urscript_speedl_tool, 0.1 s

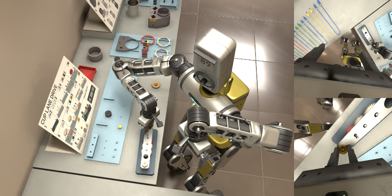R -2 1398 835, 0 100 0, -65 0 -76, 26. L 142 1008 502, 0 100 0, -52 0 85, 110. Base. Camera 1482, -1 81 59, 100 1 0

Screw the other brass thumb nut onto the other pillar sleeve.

speedl(in_tool([-0.004, 0.002, 0.000, 0.00, 0.00, -0.37]), a=5) # right
rq_move(170) # right
speedl(in_tool([0.000, 0.000, 0.000, 0.00, 0.00, 0.00]), a=5) # left
rq_move(0) # left
set_base([0.000, 0.000, 0.00])
